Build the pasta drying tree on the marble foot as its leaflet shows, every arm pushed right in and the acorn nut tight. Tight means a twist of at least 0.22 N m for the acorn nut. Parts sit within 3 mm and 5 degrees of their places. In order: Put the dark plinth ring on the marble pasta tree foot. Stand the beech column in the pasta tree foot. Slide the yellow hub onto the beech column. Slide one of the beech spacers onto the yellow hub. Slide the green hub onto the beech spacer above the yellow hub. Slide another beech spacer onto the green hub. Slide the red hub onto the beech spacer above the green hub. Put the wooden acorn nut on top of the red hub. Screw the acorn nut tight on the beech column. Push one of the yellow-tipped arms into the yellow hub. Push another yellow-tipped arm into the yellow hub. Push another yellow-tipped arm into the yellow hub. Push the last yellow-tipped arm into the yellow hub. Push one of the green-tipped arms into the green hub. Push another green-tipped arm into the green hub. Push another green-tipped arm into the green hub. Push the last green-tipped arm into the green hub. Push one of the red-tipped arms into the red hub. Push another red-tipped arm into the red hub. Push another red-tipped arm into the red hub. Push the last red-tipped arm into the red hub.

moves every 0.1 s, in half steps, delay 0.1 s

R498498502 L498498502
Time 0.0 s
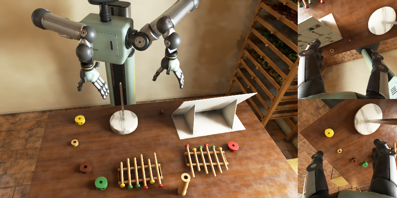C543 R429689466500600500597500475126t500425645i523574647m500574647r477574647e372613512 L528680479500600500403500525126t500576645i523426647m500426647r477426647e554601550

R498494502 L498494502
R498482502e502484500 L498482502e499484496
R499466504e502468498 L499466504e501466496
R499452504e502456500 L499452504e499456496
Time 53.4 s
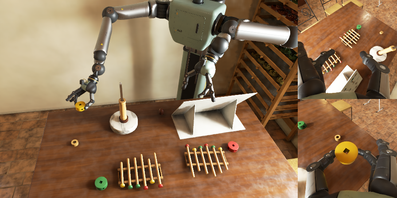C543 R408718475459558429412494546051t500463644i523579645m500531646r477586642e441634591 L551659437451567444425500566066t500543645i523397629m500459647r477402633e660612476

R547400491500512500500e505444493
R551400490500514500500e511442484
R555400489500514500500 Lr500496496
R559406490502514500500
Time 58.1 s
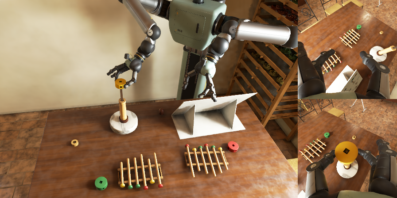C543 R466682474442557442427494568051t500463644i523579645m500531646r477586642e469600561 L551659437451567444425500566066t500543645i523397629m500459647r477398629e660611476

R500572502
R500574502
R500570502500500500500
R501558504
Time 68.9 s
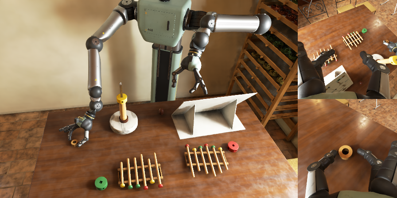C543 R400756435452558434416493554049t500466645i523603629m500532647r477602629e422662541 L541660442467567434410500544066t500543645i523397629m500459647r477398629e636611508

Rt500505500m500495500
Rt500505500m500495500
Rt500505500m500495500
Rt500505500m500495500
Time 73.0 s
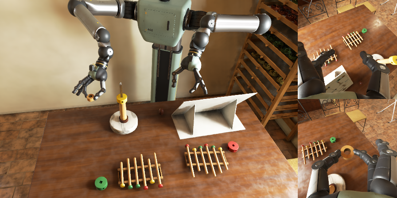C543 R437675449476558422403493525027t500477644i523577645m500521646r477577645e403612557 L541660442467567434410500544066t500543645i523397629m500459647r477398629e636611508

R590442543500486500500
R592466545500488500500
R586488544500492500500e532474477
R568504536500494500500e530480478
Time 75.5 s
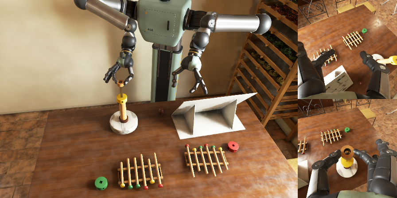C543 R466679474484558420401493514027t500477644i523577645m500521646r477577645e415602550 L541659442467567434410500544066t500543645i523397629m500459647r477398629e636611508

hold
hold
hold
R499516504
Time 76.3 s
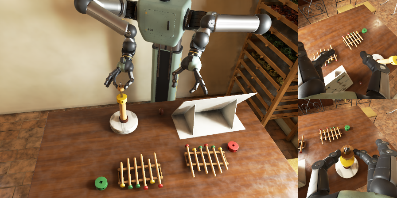C543 R466689474484558420401493514027t500477644i523577645m500521646r477577645e415608547 L541660442467567434410500544066t500543645i523397629m500459647r477398629e636611508

R499554504
R501546504
R501534504
R500516502
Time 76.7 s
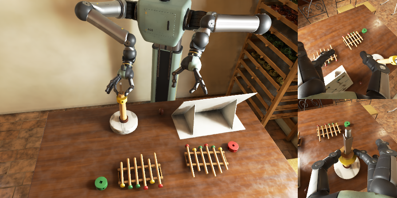C543 R466699474484558420401493514027t500477644i523577645m500521646r477577645e415616544 L541660442467567434410500544066t500543645i523397629m500459647r477398629e636611508

hold
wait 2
Rt500520492m500468485
Rt500507498m500488497
Rt500499500m500500501
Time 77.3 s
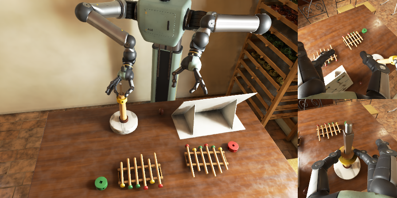C543 R466700474484558420401493514027t500477644i523577645m500522646r477577645e415616544 L541660442467567434410500544066t500543645i523397629m500459647r477398629e636611508

Rm500501500
Rt500499500
Rt500499500m500500499
Rt500497500m500501499
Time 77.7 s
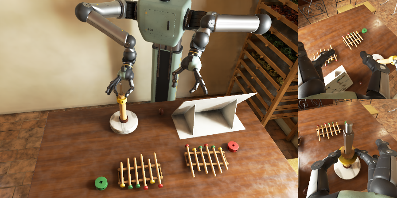C543 R466700474484558420401493514031t500476644i523577645m500524647r477577645e415616544 L541660442467567434410500544066t500543645i523397629m500459647r477398629e636611508

Rt500492500i500508496m500506499r500508496
Rt500486501i500514492m500511500r500514492
Rt500481500i500514492m500513500r500517490
Rt500484500i500516490m500512500r500513491
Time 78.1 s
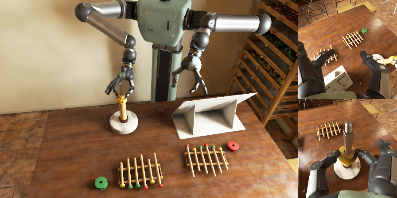C543 R466700474484558420401493514046t500468645i523586641m500531646r477586641e415616544 L541660442467567434410500544066t500543645i523397629m500459647r477398629e636611508

Rt500488500i500512492m500511500r500512492
Rt500490500i500510493m500511500r500509493
Rt500492500m500509500
Rt500495500
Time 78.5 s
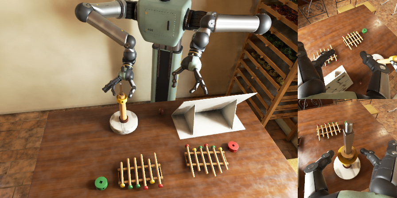C543 R466700474484558420401493514074t500453645i523600631m500545646r477600631e415616544 L541659442467567434410500544066t500543645i523397629m500459647r477398629e636611508

hold
Ri500501499r500501499
hold
R500498508
R499490527
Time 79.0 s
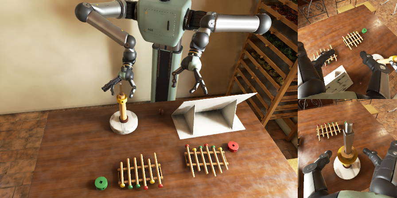C543 R466700474484558420401493514081t500450645i523602629m500548646r477602629e415616544 L541660442467567434410500544066t500543645i523397629m500459647r477398629e636611508

R499480547e503480504
R493474558500502500500e516462501
R483472556500508500500e527442501
R460474536502516500500e518440511
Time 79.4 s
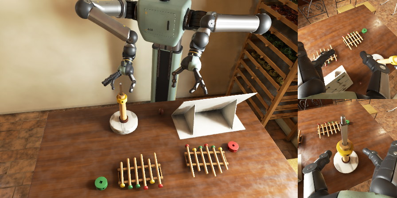C543 R464695485483558420402493516081t500450645i523603629m500548646r477602629e418608545 L541660442467567434410500544066t500543645i523397629m500459647r477398629e636611508

R438478514504522499500e507444523
R425480502504528499500e496460523
R418480500504532497500e494470522
R407478494502540500500e507458517
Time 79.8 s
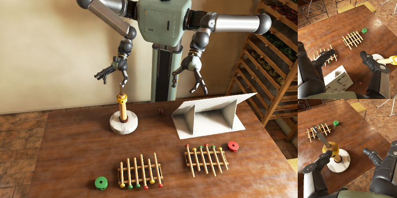C543 R449691486469560426406494535081t500450645i523603629m500548646r477602629e418598550 L541659442467567434410500544066t500543645i523397629m500459647r477398629e636611508

R396476490502546500500e513464514
R391474487500548500500e520464510
R391474487498548502500e519474504
R395476486496544503500e508492500
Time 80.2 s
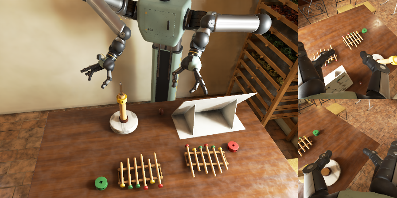C543 R426686483446560441424494564081t500450645i523603629m500548646r477602629e421591552 L541660442467567434410500544066t500543645i523397629m500459647r477398629e636611508

R402480487496538503500
R421484491496526503500
R444488497498516502500
R472492501
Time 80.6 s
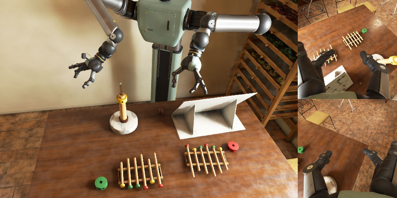C543 R408683481434558453439494579081t500450645i523603629m500548646r477602629e419591554 L541660442467567434410500544066t500543645i523397629m500459647r477398629e636611508

hold
R500498502
hold
hold
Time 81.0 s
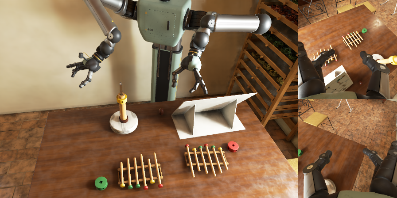C543 R408682481433558453439494579081t500450645i523603629m500548646r477602629e419592554 L541659442467567434410500544066t500543645i523397629m500459647r477398629e636611508

hold
B502501501
B509504506
B519508514
B530512521
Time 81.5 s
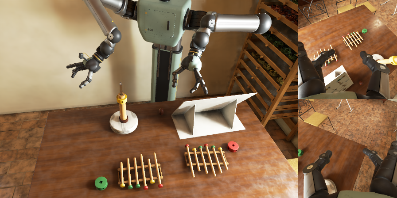C543 R409682478434558452438495579081t500450645i523603629m500548646r477602629e420592547 L543659441468567433410500543066t500543645i523397629m500459647r477398629e638611506

B538515526
B544518530
B548520533
B551521536
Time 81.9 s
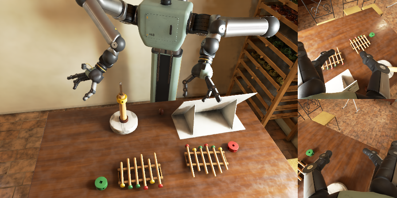C543 R420683448438558447432494573081t500450645i523603629m500548646r477602629e426592518 L557660423474568431406500535066t500543645i523397629m500459647r477398629e647611496

B551521537
B548521535
B545519532
B539516527
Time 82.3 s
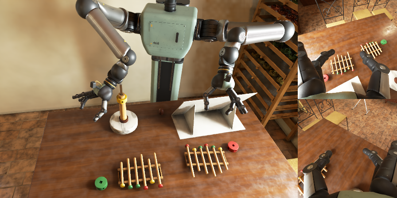C543 R439683414444558441425494566081t500450645i523603629m500548646r477602629e437592485 L578660404481567429403500525066t500543645i523397629m500459647r477398629e659611487

R497496507 B532513522
B523509516
B513505509
hold
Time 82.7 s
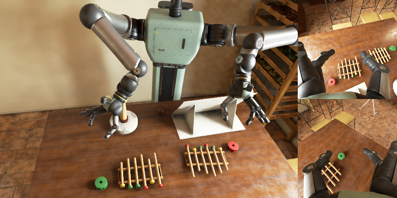C543 R452682396447558438421494561081t500450645i523603629m500548646r477602629e443591470 L591660393485567428402500519066t500543645i523397629m500459647r477398629e665611482

hold
hold
hold
hold
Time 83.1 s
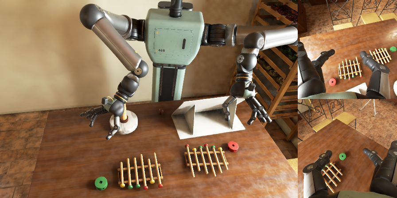C543 R451682397448558437421494561081t500450645i523603629m500548646r477602629e444591470 L590659394486567427402500519066t500543645i523397629m500459647r477398629e665611482

hold
hold
hold
R498518498
